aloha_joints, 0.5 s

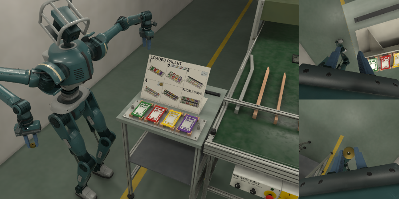R joints 62 144 -79 139 -89 62 50, 147 -502 141, 12 -15 -98, -76 -64 1, 27. L joints 151 83 -122 110 -73 115 -92, 331 420 295, 0 -1 -100, 86 -51 0, 45. Torso joints 456. Base. Camera 1081 -1092 1121, -35 72 -60, 90 43 -1
[2.642, 1.456, -2.132, 1.924, -1.270, 1.998, -1.599, 0.41, 1.083, 2.506, -1.371, 2.427, -1.550, 1.085, 0.864, 0.24, 0.456, 0.000, 0.000, 0.000]

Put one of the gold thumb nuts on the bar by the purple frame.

[2.688, 1.590, -2.262, 1.866, -1.453, 1.979, -1.015, 0.41, 1.082, 2.504, -1.377, 2.427, -1.556, 1.081, 0.868, 0.00, 0.458, 0.000, 0.000, 0.000]
